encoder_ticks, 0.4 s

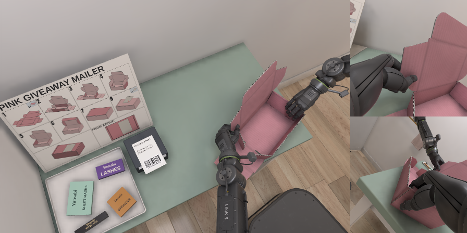R joints 84 40 -126 85 -13 37 69, 459 -109 815, -3 27 -96, -10 96 27, 14, tips 10 24 107, 18 50 107, 3 51 108, -11 53 103, -24 54 92. L joints 35 56 -65 101 6 -4 117, 534 136 879, 17 -85 -50, -98 -13 -12, 0, tips 23 -42 101, 19 -49 107, 4 -45 105, -10 -34 99, -23 -40 92. Torso joints 735. Base. Camera 372 501 1738, 34 -24 -91, -58 -81 0
2999,2507,609,3019,1900,2473,2833,14,10,24,107,18,50,107,3,51,108,-11,53,103,-24,54,92,2443,2683,1309,3197,2115,1997,3380,0,23,-42,101,19,-49,107,4,-45,105,-10,-34,99,-23,-40,92,735,0,0,2048

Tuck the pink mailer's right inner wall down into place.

2954,2519,654,2983,1930,2523,2788,0,19,76,76,16,26,95,4,35,100,-11,47,101,-23,50,91,2446,2677,1298,3191,2117,1994,3381,0,19,-71,80,15,-20,93,4,-35,100,-9,-34,99,-23,-40,92,734,0,0,2048
